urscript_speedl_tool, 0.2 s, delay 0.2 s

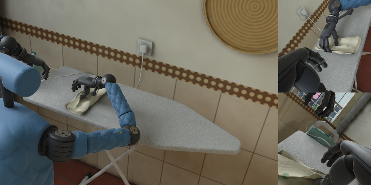R -239 1015 1454, -35 91 21, -75 -41 51, 41, tips 17 18 123, 26 75 125, 6 76 124, -15 75 121. L -433 908 1407, 0 100 0, -87 0 -49, 60, tips 17 -9 123, 27 -85 124, 6 -85 124, -16 -85 121. Camera 1930, 4 56 83, 100 -7 0

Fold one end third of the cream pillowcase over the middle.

speedl(in_tool([0.004, -0.010, -0.002, -0.05, 0.03, -0.01]), a=5) # right
rq_move(182) # right
set_thumb([0.000, 0.007, 0.000]) # right
set_index([-0.002, -0.023, 0.000]) # right
set_middle([0.000, -0.014, 0.000]) # right
set_ring([0.002, -0.018, 0.000]) # right
speedl(in_tool([0.000, 0.000, 0.000, 0.00, 0.00, 0.00]), a=5) # left
rq_move(97) # left
set_thumb([0.000, 0.000, 0.000]) # left
set_index([0.000, 0.000, 0.000]) # left
set_middle([0.000, 0.000, 0.000]) # left
set_ring([0.000, 0.000, 0.000]) # left
